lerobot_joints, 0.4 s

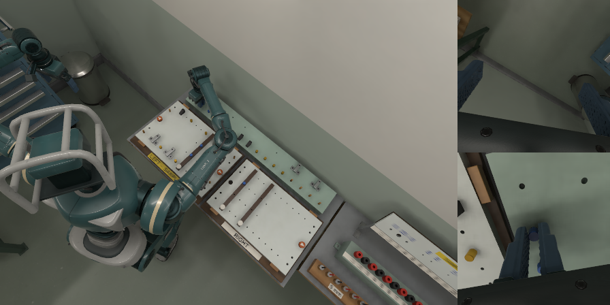R joints 90 20 -83 64 -93 96 -25, 579 -124 22, 1 0 -100, 93 -37 1, 12. L joints -1 121 21 111 127 -96 29, 339 362 195, 0 0 -100, 0 100 0, 110. Torso joints 255. Base. Camera -59 -402 1047, 40 6 -91, 34 -94 9
{"right_j1.pos": 90.4, "right_j2.pos": 19.9, "right_j3.pos": -83.5, "right_j4.pos": 63.8, "right_j5.pos": -92.9, "right_j6.pos": 96.0, "right_j7.pos": -24.7, "right_grip.pos": 11, "left_j1.pos": -0.5, "left_j2.pos": 121.4, "left_j3.pos": 21.1, "left_j4.pos": 110.6, "left_j5.pos": 126.6, "left_j6.pos": -95.6, "left_j7.pos": 28.6, "left_grip.pos": 100, "t1.pos": 255.0, "forward.pos": 0.0, "left.pos": 0.0, "turn_left.pos": 0.0}

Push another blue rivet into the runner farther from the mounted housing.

{"right_j1.pos": 91.8, "right_j2.pos": 20.1, "right_j3.pos": -82.9, "right_j4.pos": 64.1, "right_j5.pos": -92.2, "right_j6.pos": 97.5, "right_j7.pos": -24.5, "right_grip.pos": 0, "left_j1.pos": -0.5, "left_j2.pos": 121.4, "left_j3.pos": 21.1, "left_j4.pos": 110.6, "left_j5.pos": 126.5, "left_j6.pos": -95.6, "left_j7.pos": 28.6, "left_grip.pos": 100, "t1.pos": 255.1, "forward.pos": 0.0, "left.pos": 0.1, "turn_left.pos": 0.0}
